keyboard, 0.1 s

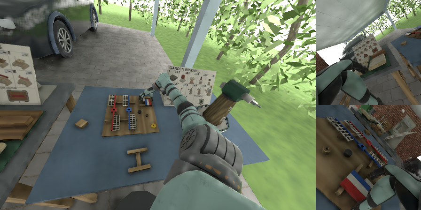R 17 527 597, 0 100 0, -98 0 -19, 78, tips 13 -6 105, 18 85 106, 4 85 106. L -439 389 -221, 2 91 41, 51 34 -79, 81, tips 13 11 103, 18 -89 104, 4 -90 105. Base. Head -56 36. Camera 559, 13 68 72, 98 -19 0

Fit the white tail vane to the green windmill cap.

R> x7
